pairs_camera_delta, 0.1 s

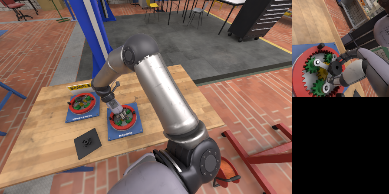R -140 96 561, 0 59 81, 66 61 -44, 45, tips 13 11 105, 20 68 105, 5 68 105, -8 34 55. Base. Head -35 54. Camera 588, 0 -59 -81

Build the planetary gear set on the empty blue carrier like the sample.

position x=+0 y=+0 z=+0 rotation rx=+0.0 ry=+0.1 rz=+0.1 grip=-7 thumb thumb_x=+0 thumb_y=+7 thumb_z=+0 index index_x=+0 index_y=-7 index_z=+0 middle middle_x=+0 middle_y=-7 middle_z=+0 ring ring_x=+0 ring_y=+0 ring_z=+0 | base forward=+0 left=+0 turn_left=+0.0
